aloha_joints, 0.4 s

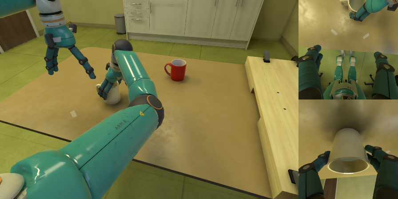R joints 93 33 -39 62 -106 83 51, 665 -40 780, 10 41 -91, -97 23 0, 82, tips 0 -51 145, 12 49 147, -12 48 147. L joints 126 38 -66 85 -81 103 -14, 507 -9 960, 0 0 -100, 0 -100 0, 126, tips 0 75 145, 12 -74 147, -12 -74 147. Torso joints 356. Camera 105 -394 1239, 74 23 -63, 27 -96 -2
[2.193, 0.670, -1.145, 1.479, -1.406, 1.797, -0.240, 1.00, 0.000, 0.075, 0.145, 0.012, -0.074, 0.147, -0.012, -0.074, 0.147, 1.617, 0.584, -0.685, 1.078, -1.854, 1.441, 0.896, 0.65, 0.000, -0.051, 0.145, 0.012, 0.049, 0.147, -0.012, 0.048, 0.147, 0.356]

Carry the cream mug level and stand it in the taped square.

[2.193, 0.670, -1.144, 1.480, -1.406, 1.797, -0.240, 1.00, 0.000, 0.075, 0.145, 0.012, -0.074, 0.147, -0.012, -0.074, 0.147, 1.621, 0.592, -0.682, 1.086, -1.849, 1.450, 0.901, 0.87, 0.000, -0.067, 0.145, 0.012, 0.066, 0.147, -0.012, 0.066, 0.147, 0.356]
